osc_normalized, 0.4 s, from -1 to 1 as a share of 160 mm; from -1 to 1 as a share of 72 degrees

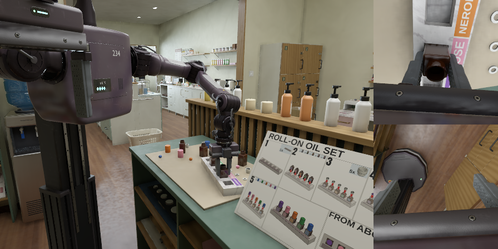R 402 -401 426, 0 0 -100, 0 -100 0, 110. L 405 320 61, 0 0 -100, 80 60 0, 34. Base. Camera 666 -571 478, -42 88 -23, 90 43 -1

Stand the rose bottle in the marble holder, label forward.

[0.000, 0.000, 0.000, 0.000, 0.000, 0.000, -1.00, 0.000, 0.000, 0.000, 0.000, 0.000, 0.000, 0.13, 0.000, 0.000, 0.000]
